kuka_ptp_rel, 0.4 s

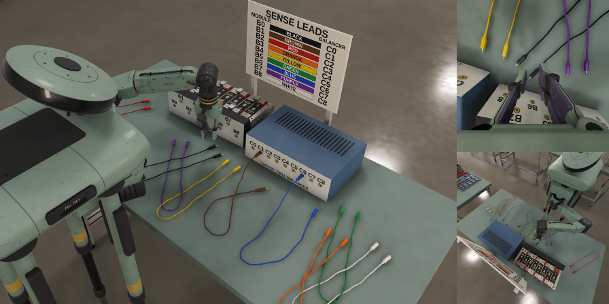R joints -65 103 73 116 -110 -99 -77, 636 35 99, 0 0 -100, -38 92 0, 22. Torso joints 564. Base. Camera -273 -847 1138, 56 49 -67, 66 -75 0

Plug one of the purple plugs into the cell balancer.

PTP_REL {A1 -12.45, A2 -0.81, A3 1.53, A4 2.91, A5 1.31, A6 1.91, A7 0.87}
